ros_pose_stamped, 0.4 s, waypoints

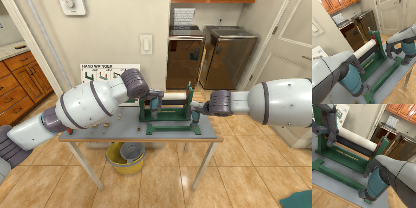R 691 -233 85, 1 15 -99, 100 -8 0, 24, tips 21 27 153, 23 89 155, 8 54 93. L 714 -50 151, -5 -12 -99, -92 38 0, 24, tips 22 -27 153, 22 -89 155, 9 -54 92. Base. Head -4 38. Camera 220 -7 590, 79 -6 -62, -8 -100 0
right_pose: {position: {x: 0.6912, y: -0.2328, z: 0.0854}, orientation: {x: -0.733, y: -0.676, z: -0.056, w: 0.050}}
right_gripper: {position: 0.0243}
right_thumb: {thumb_x: 0.0215, thumb_y: 0.0266, thumb_z: 0.1531}
right_index: {index_x: 0.0226, index_y: 0.0887, index_z: 0.1547}
right_middle: {middle_x: 0.0083, middle_y: 0.0540, middle_z: 0.0932}
left_pose: {position: {x: 0.7140, y: -0.0498, z: 0.1514}, orientation: {x: 0.555, y: -0.829, z: 0.036, w: 0.054}}
left_gripper: {position: 0.0244}
left_thumb: {thumb_x: 0.0217, thumb_y: -0.0267, thumb_z: 0.1534}
left_index: {index_x: 0.0220, index_y: -0.0889, index_z: 0.1549}
left_middle: {middle_x: 0.0090, middle_y: -0.0541, middle_z: 0.0922}
base: {forward: 0.0000, left: 0.0000, turn_left: 0.000}
head: {pan: -0.077, tilt: 0.664}

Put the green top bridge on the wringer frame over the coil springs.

right_pose: {position: {x: 0.6912, y: -0.2328, z: 0.0850}, orientation: {x: -0.732, y: -0.677, z: -0.055, w: 0.051}}
right_gripper: {position: 0.0240}
right_thumb: {thumb_x: 0.0215, thumb_y: 0.0273, thumb_z: 0.1530}
right_index: {index_x: 0.0226, index_y: 0.0887, index_z: 0.1546}
right_middle: {middle_x: 0.0082, middle_y: 0.0542, middle_z: 0.0927}
left_pose: {position: {x: 0.7036, y: -0.0554, z: 0.0863}, orientation: {x: 0.679, y: -0.730, z: 0.051, w: 0.055}}
left_gripper: {position: 0.0248}
left_thumb: {thumb_x: 0.0215, thumb_y: -0.0267, thumb_z: 0.1534}
left_index: {index_x: 0.0221, index_y: -0.0888, index_z: 0.1546}
left_middle: {middle_x: 0.0089, middle_y: -0.0547, middle_z: 0.0920}
base: {forward: 0.0001, left: -0.0001, turn_left: 0.000}
